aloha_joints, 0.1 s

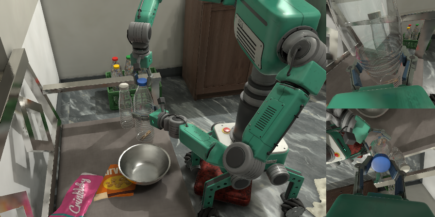R joints 102 10 69 87 -76 -73 -171, 510 -28 315, -1 0 -100, 89 -46 0, 40. L joints 37 26 103 92 125 -12 -81, 515 -33 165, 59 -79 -17, -80 -60 0, 86. Torso joints 130. Camera 557 1033 988, -10 -79 -61, -99 12 0
[0.638, 0.462, 1.791, 1.605, 2.185, -0.202, -1.411, 0.74, 1.783, 0.181, 1.211, 1.510, -1.333, -1.274, -2.981, 0.34, 0.130]

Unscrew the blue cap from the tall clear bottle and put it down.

[0.641, 0.462, 1.786, 1.605, 2.189, -0.204, -1.412, 0.72, 1.796, 0.183, 1.215, 1.512, -1.323, -1.282, -2.982, 0.26, 0.130]
